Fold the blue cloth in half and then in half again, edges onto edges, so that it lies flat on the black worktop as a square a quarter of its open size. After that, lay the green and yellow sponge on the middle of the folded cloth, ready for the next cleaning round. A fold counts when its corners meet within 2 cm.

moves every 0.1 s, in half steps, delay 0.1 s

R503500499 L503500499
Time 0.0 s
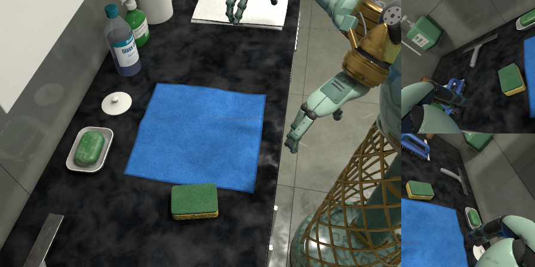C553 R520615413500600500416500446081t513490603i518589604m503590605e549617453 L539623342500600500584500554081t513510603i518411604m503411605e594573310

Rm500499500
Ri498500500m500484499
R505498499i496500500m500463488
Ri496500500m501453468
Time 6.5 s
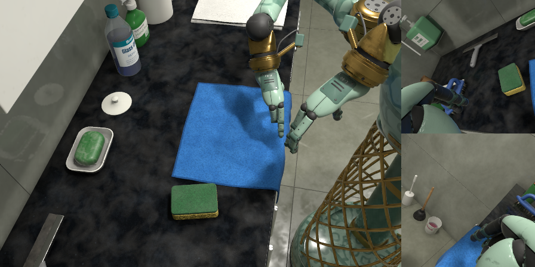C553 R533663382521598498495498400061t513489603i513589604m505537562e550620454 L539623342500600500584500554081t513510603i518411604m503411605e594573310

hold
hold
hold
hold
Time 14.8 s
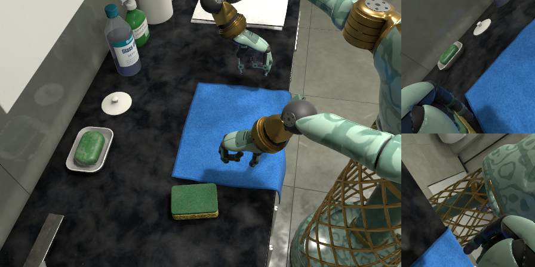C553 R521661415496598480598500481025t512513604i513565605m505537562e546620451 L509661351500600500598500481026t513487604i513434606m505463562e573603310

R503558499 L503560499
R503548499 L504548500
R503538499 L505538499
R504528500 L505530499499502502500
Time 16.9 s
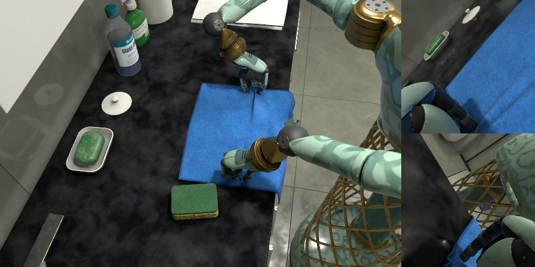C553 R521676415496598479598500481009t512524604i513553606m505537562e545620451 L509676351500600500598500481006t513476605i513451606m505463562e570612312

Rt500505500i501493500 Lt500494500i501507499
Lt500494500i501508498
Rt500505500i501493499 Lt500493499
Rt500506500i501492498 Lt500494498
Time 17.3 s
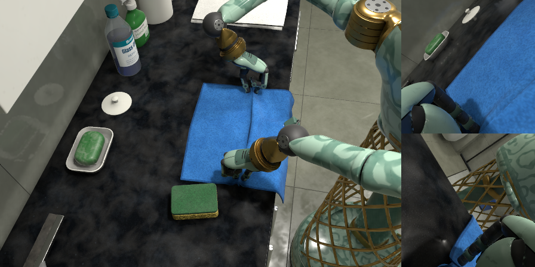C553 R521676415496598479598500481001t512527605i513547606m505537562e544620451 L509676352500600500598500481001t513472605i514455606m505463562e570612312

Rt500506500 Lt501490497i502510497m500500499
Rt501504499i501495499 Lt501488496i502513495m500500497
Rt501509497i501491497m500500499
Rt502513496i503486495m500500497 Lm500500497
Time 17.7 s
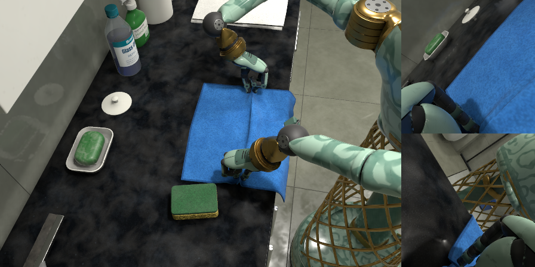C553 R521676415496598479598500481000t512529606i514545606m505537562e545620451 L509676352500600500598500481000t513471605i514457606m505463561e570612312

Lm500500497
Ri501487495m500500497
Rt501513496m500500497 Lm500500497
hold
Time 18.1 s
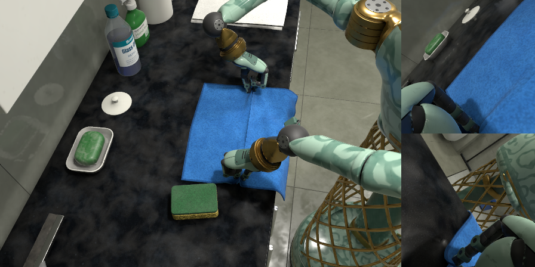C553 R521676415496598480598500481000t513529605i520541605m505537559e544620451 L509676352500600500598500481000t513471605i514457606m505463557e570612312

Rm500500497 Lm500500498
Lm500500498
Rt503513496m500500498
Rm500500498 Lm500499498
hold
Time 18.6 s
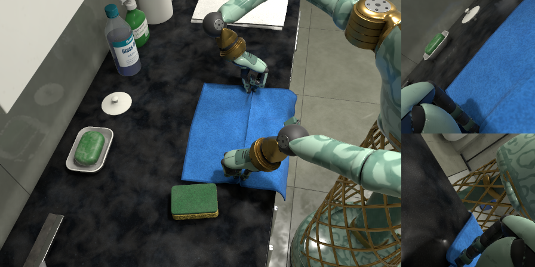C553 R521676415496598480598500481000t511530605i516542605m505537555e545620451 L509676352500600500598500481000t513471605i514457606m505463553e570612312

Rm500501498
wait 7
R501502498 L504502498
R501490498 L503490499
R502474497 L503476499
R504460498 L504460500
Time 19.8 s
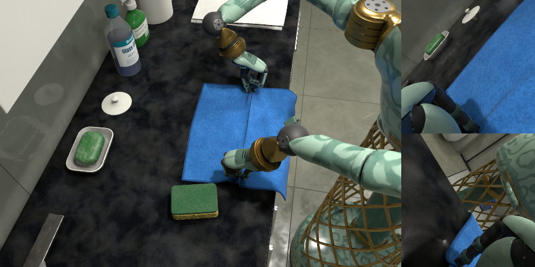C553 R521675415496598480598500481000t511530605i516542605m505538553e545620451 L509675352500600500598500481000t513471605i514457605m505462553e570612311

R506452497 L508452502
R506458497 L510458503
R504470498 L507470500
R503484499 L505486499
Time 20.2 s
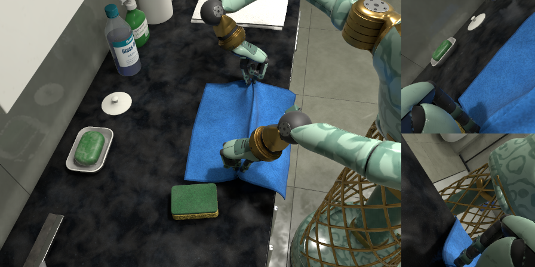C553 R521666414496598480598500481000t511530605i516542605m505538553e546620451 L509666352500600500598500481000t513471605i514457605m505462553e572607311

L503496499
hold
hold
hold
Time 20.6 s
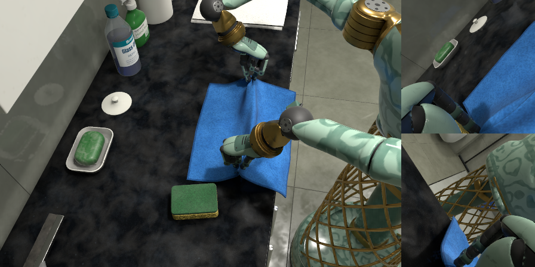C553 R521664414496598480598500481000t511530605i516542605m505538553e545620451 L509665352500600500598500481000t513471605i514457605m505462553e572606311

hold
hold
R504500498
R504500498
hold
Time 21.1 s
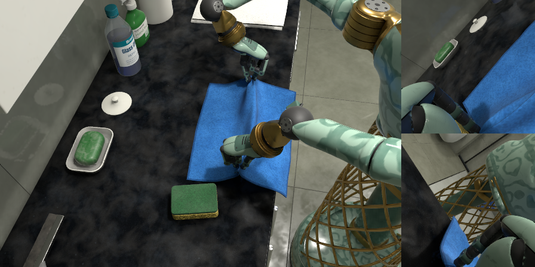C553 R521665414496598480598500481000t511530605i516542605m505538553e546620451 L509665352500600500598500481000t513471605i514457605m505462553e572606311

hold
R502486501500500507500 L502486501502500508500i502511496
R497468501503500515500 L497468501503500515500
R493450500505502524500t503512496 L493450500505502524500
R489438503506502529500 L489438503508502530500t501489497
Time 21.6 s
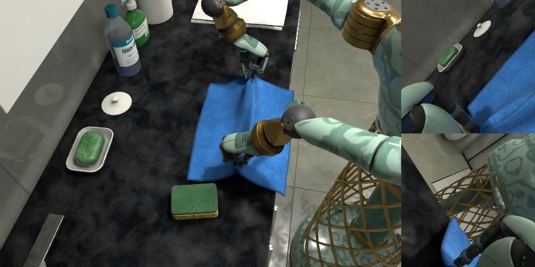C553 R520661414491598480598505481000t511529605i516542605m505538553e547620452 L508661352495600501598505481000t513471605i514457605m505462553e573604310

R486428504509502533500i500490496 L486430504509502533500
R485426503508502535500e495486497 L484426504508502535500e502490497
R479434504508502535500e495476497 L478432506507502536500e504496493
R474444505508502535500e495474497 L470444508508502537500e499502502
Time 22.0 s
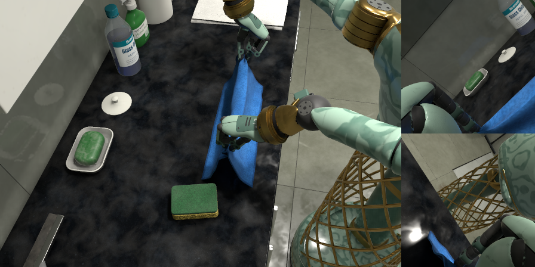C553 R516646415467593486593530480000t511529605i516541605m505538553e547619452 L503646353472596506594529480000t513471605i514457605m505462553e576598306

R460458509508502535500e491482495 L456460511509502536500e486528508
R446474513509502536500 L443476515509502536500
R438488515509500536500 L433488516509502536500
R438496515506500534500 L433496516508502535500
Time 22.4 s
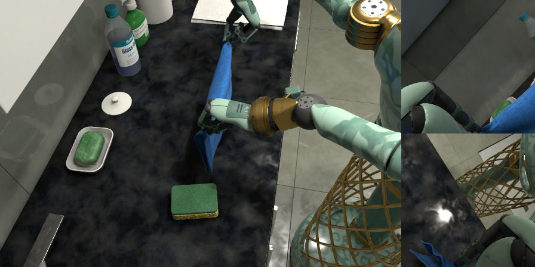C553 R506637418444583492582554481000t511529605i516541605m505538553e546615451 L492637356448584512582554482000t513470605i514457605m505462553e574603307

R457504510505502524500 L452506511504500525500
R484512504503502511500 L481514505502500513500i501510496
R514522496499500497500 L514522496500500500500
R538530490496500486500 L541530489499500490500i502510496
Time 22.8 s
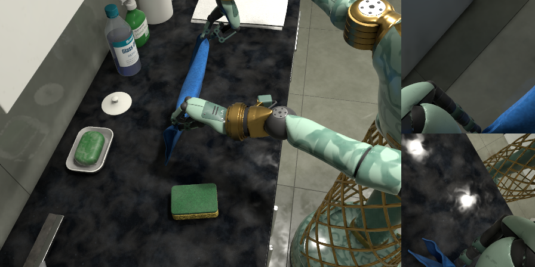C553 R495638420431572495572567483000t511529605i516541605m505538553e546615451 L480637359434573516571568483000t513470605i514458605m505462553e570614313

R555532486495500476500 L557534485497500482500t501488497i502510496
R563532484492500470500 L566536483493500477500i502510496
R567534484491500467500 L568536482492500474500
R569534485491500467500 L570536483493500473500e511480477
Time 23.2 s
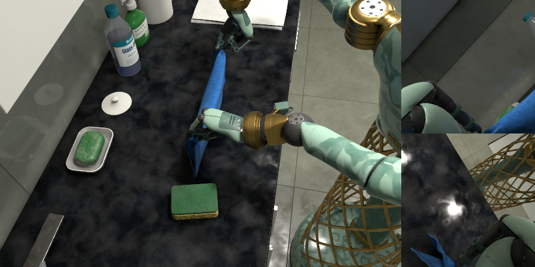C553 R505645418443582492582555481000t511529605i516541605m505538553e550615453 L491645356443581514579559481000t513470605i515458605m505462553e572611306

R567536484491500467500 L570536483493500473500
R567538484491500467500 L569538485495500474500
R565540485491500467500 L567542484495500474500
R562540485493500468500 L563544484494500475500
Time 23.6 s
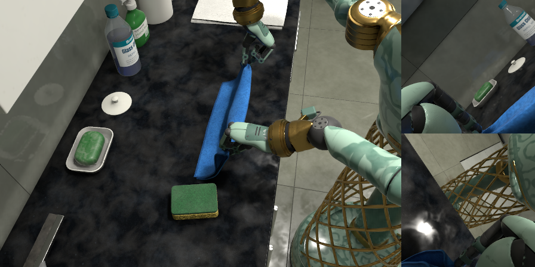C553 R520653414465593487592532478000t510529605i516541605m505538553e554615455 L506653353459591510588542479000t514470605i515457605m505462553e576607299

R555544486493500473500 L556546487494500478500
R549546487494500475500 L551546488495500481500
R542546492495500481500 L543548490496500484500
R535546492496500484500t503512497 L533548491496500486500
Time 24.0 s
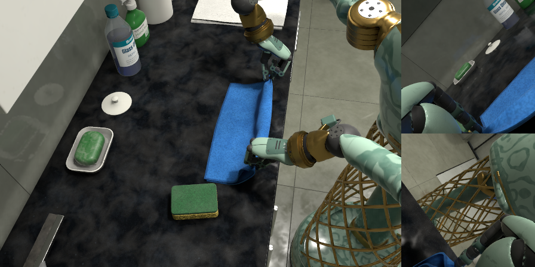C553 R533663411485597482597511477000t510529605i516541605m505538553e556614456 L518663350474596506594526478000t514470605i515458605m505462553e577606297

R525544494497500489500 L526544495497500489500
R519536495498500492500 L521536496498500492500e496522500
R513520498 L514522496
R507506500
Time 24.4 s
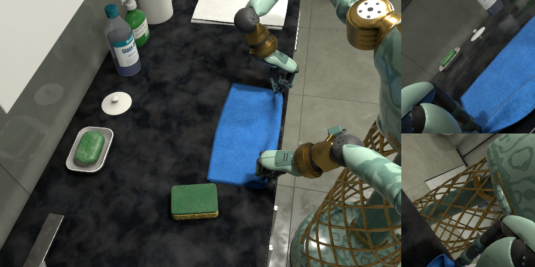C553 R538672410494598480597501476000t510530605i516542605m505538553e556615456 L524672349483598504596518478000t514470605i515458605m505462553e577610296

hold
hold
hold
hold
R501500498
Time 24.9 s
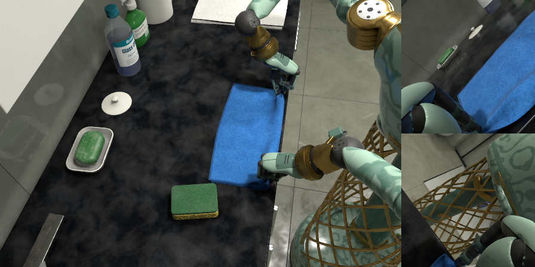C553 R539673410495598480597500476000t510530605i516542605m505538553e556615456 L524673348483598504596517478000t514470605i515458605m505462553e577610296

L503502499
R501500498
L503500499
hold
hold
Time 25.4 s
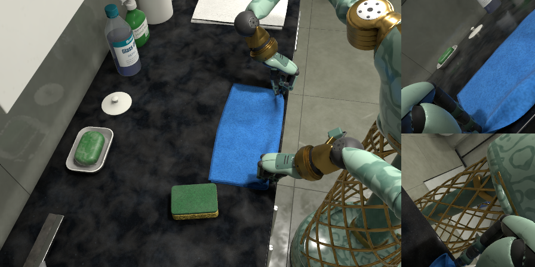C553 R538673410495598480597500476000t510530605i516542605m505538553e555615456 L524674348483598504596517478000t514470605i515458605m505462553e577611296

Rt503510497i500492497 Lt500490497i500509497m500500501
Rt502500499i498503500m500499504 Lt499500499i498497500m500501504
Rt502488500i497518501m500500505 Lt499512500i498483501m500500505
Rt503484499i498524500m500498507 Lt500516499i499476500m500502507
Rt502485500i499522499m500499506 Lt500515499i499479499m500501506
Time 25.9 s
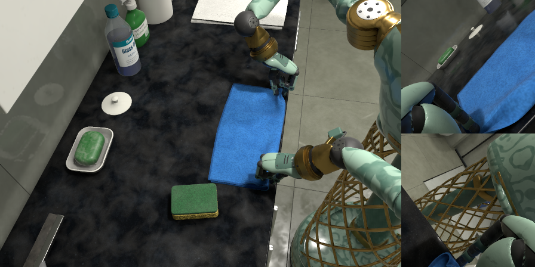C553 R538673410495598480597500476007t512524605i513550607m505537557e555615456 L524674348483598504596517477007t513475605i513450607m505463557e577611296

Rt501492500i500512499m500500505 Li499488499m500501503
Rt500497500i500504500 Li500496500m500499502
Lt500501500
Ri500499500
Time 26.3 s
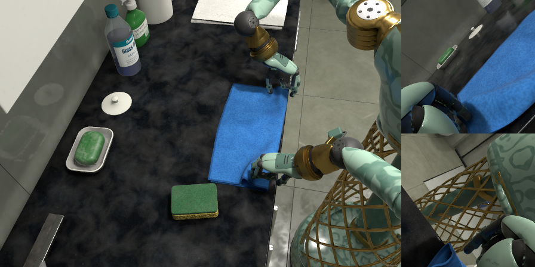C553 R538673410495598480597500476026t513513605i513566606m505537563e555615456 L524674348483598504596517477026t513487604i513434606m505464562e577611296

hold
Le497490510
Le495478516
Le495466525
Le495458532
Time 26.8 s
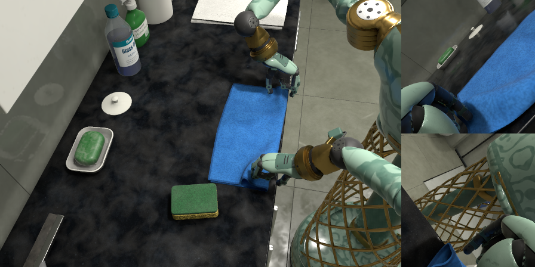C553 R538673410495598480597500476026t513513605i513566606m505537563e555615456 L524674348483598504596517477026t513487604i513434606m505463562e577608297

R503486499 L504486500e501452531
R503466499 L504466500
R499450495501508498500e499492497 L504450505496508502500
R491442488502520497500 L506442513493520505500
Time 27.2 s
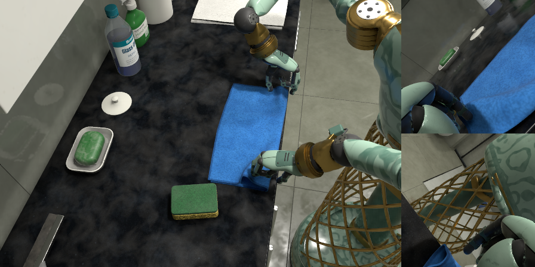C553 R538670410495598480597500476026t513513605i513566606m505537563e556615456 L524670349483598504596517477026t513487604i513434606m505463562e577598302

R477452480503534495500 L511452525487536506500
R465472473505550496500 L514472536482548510500
R458484469506558494500 L513486540481554512500
R458486469506558494500 L513488540481554512500
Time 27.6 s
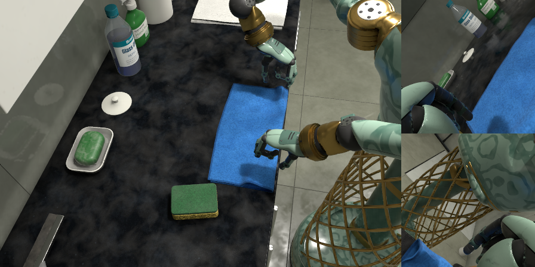C553 R533660406493598484588498453026t513513605i513565606m505537563e555614456 L525660354478598499586519453026t513487604i513434606m505463562e581589306

R459486467505558496500 L514488539480554514500
R459486467505558496500 L515486537480554514500
R461484468505558496500 L517486538481554512500
R461484468505558496500 L516488540480554511500
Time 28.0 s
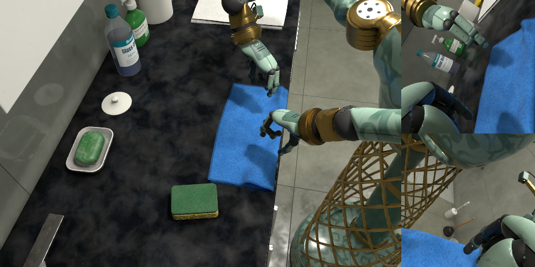C553 R523658399492599491560498420026t513513605i513565606m505537563e552615454 L527657362468595496558516420026t513487604i513434606m505463562e581585312

R466486471503552495500 L515490534482548510500
R472490477503544495500 L512492528486540508500
R480492483504532498500 L509492519491530507500
R488496488503520499500 L507496511494518506500
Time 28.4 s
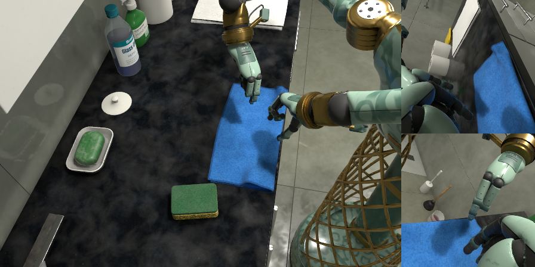C553 R515655393494600498525499403026t513513605i513565606m505537563e548616453 L529655370459591496525507403026t513487604i513434606m505463562e582583319

R496498491500510500500 L504498505496510502500
hold
hold
L504500500
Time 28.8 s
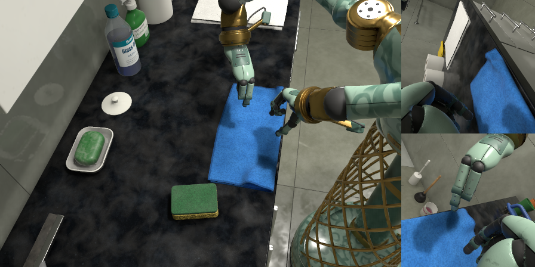C553 R513654392495600499516500401025t513513605i513565606m505537563e547616452 L530654372457590497515504401026t513487604i513434606m505463562e582582320

hold
hold
R504500500
L505500499
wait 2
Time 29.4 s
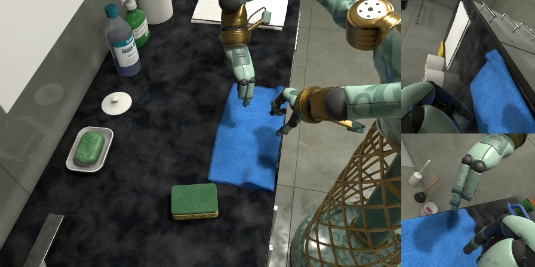C553 R513654392495600499516500401025t513513605i513565606m505537563e548616452 L530654372457590497516504401026t513487604i513434606m505463562e582582320

R494514494501512498500 L504514509499510506500
R482534487500526496500 L505534519498524511500
R467554481500540496500 L505552531498538515500
R459564478500546496500 L505564535496546519500
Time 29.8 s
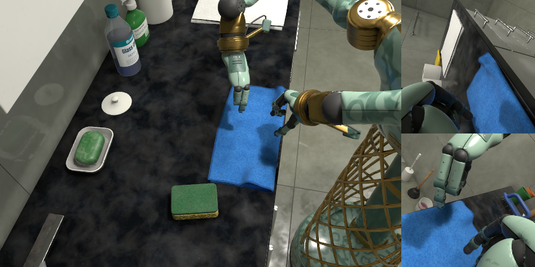C553 R510659390497600500503500400025t513513605i513565606m505537563e547616452 L530659375453588502503504400026t513487604i513434606m505463562e579586319

R469564482500538496500 L506566529495538516500
R484558488499524497500 L505562519497524510500
R496546495 L507550509499510506500
R501534498499504502500 L508536502
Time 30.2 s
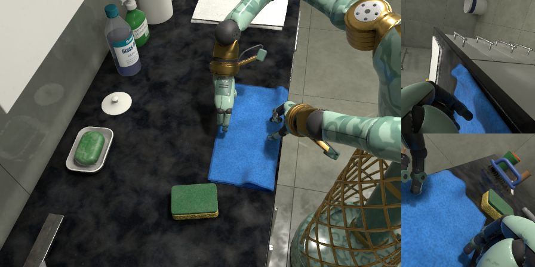C553 R504673387501600500479500402025t513513605i513565606m505537563e543619450 L530673381446583512479500402026t513487604i513434606m505463562e572601318

R504520498 L505518499500500500500
L504506498
Ri500501500
Lt502500500
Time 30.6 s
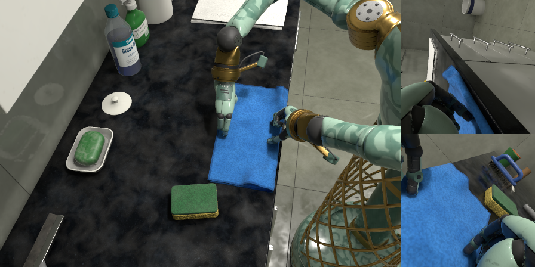C553 R504676387500600500478499402026t512513605i513565605m505537563e542619449 L530676381445583512479500402026t511487604i512434606m505463562e571605318

hold
Rt501505500i500496500 Lt502496500i501505499
R503504499i500495500 Lt502495500i501506500
hold
Rt501505500i500495500 L501504498t501496500
Rt501505500i500495500 Lt501496500i500506500
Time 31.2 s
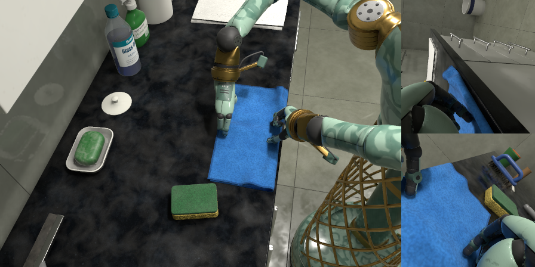C553 R504676387500600500478500402022t512515605i513562605m505537563e542620449 L530676381445583512479500402022t511485604i512437605m505463562e571605318

Ri500495500 Lt501496500i500507500
Rt500505500i500494500 Lt502496500
Rt500505500i500494500 Lt502496500i501508499
Rt500506500i500494500 Lt502496500i501509499
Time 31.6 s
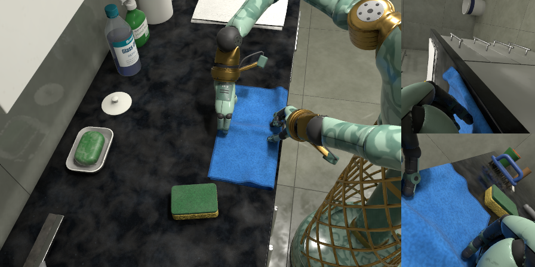C553 R504676387500600500478500402017t512517605i513558606m505537563e542620449 L530676381445583512478500402018t511482604i512440606m505463562e571606318

Rt500506500i500493500 Lt501496500
Rt501506500i501493500 Lt502496500i501506500
Rt500506500i501492500 Lt502495500i501506500
Rt500507499i501492499 Li501507500
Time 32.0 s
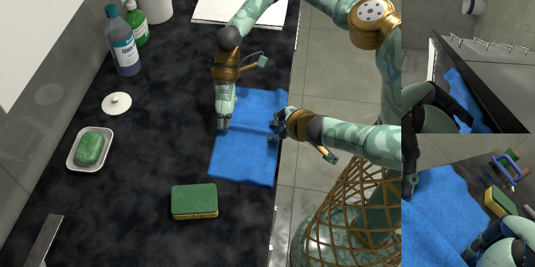C553 R504676387500600499478499402010t512522605i513552606m505537563e542620449 L530676381445583512479500402012t511479604i512445606m505463562e571606318

Rt500508499i501491498 Lt501495500i501508499
Rt500504499i501495499 Lt501495500i501509499
Rt501507498i502491497m500500499 Lt501495500i501509499
Rt501512497i502486496m500500497 Lt501495500i500503499
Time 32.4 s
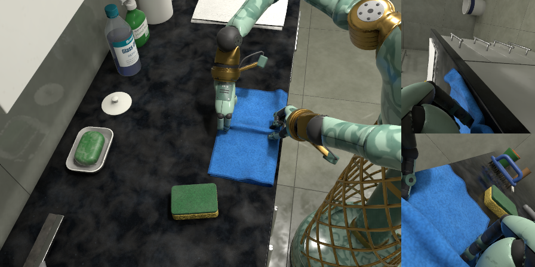C553 R504675387499600499478499402006t512524605i513549607m505537563e542620449 L530676381445583512479500402006t512475605i513449606m505463562e571605318

Rt501513496i502485495 Lt501494500
Rm500500497 Lt501493500
Rm500500497 Lt501492499
R502504501 Lt502491499
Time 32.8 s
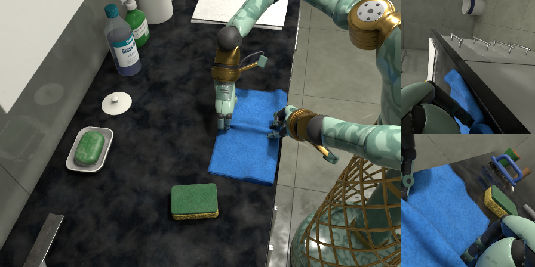C553 R504676387500600499478499402001t513527604i514545606m505537560e542620449 L530676381445583512479500402004t511472605i513449606m505463562e571605318

Rm500500497 Lt502491499i501504499
Lt502492499
Rm500500497 Lt502492499
Lt502493498i501507498
